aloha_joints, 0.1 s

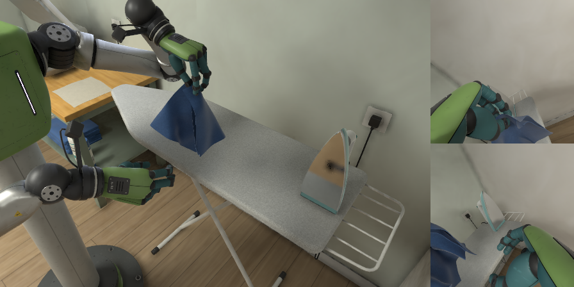R joints 64 32 -67 107 60 -39 83, 529 95 1105, -18 85 -50, 98 21 0, 42, tips 15 18 124, 23 75 126, 6 76 125, -10 41 66, -22 39 60. L joints 56 49 -18 128 46 -103 40, 513 274 1221, 33 1 -94, -94 -1 -33, 0, tips 14 -41 124, 24 -51 124, 2 -51 124, -10 -43 56, -22 -42 51. Camera 916 -253 1590, -43 65 -63, 83 55 0
[0.973, 0.855, -0.320, 2.240, 0.809, -1.794, 0.698, 0.00, 0.014, -0.041, 0.124, 0.024, -0.051, 0.124, 0.002, -0.051, 0.124, -0.010, -0.043, 0.056, -0.022, -0.042, 0.051, 1.123, 0.550, -1.169, 1.873, 1.040, -0.672, 1.456, 0.44, 0.015, 0.018, 0.124, 0.023, 0.075, 0.126, 0.006, 0.076, 0.125, -0.010, 0.041, 0.066, -0.022, 0.039, 0.060]

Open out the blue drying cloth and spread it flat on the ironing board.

[0.973, 0.855, -0.321, 2.239, 0.809, -1.794, 0.698, 0.00, 0.019, -0.070, 0.109, 0.021, -0.040, 0.119, 0.005, -0.039, 0.117, -0.010, -0.043, 0.056, -0.022, -0.042, 0.051, 1.123, 0.550, -1.169, 1.873, 1.040, -0.672, 1.456, 0.44, 0.015, 0.018, 0.124, 0.023, 0.075, 0.126, 0.006, 0.076, 0.125, -0.010, 0.041, 0.066, -0.020, 0.039, 0.060]
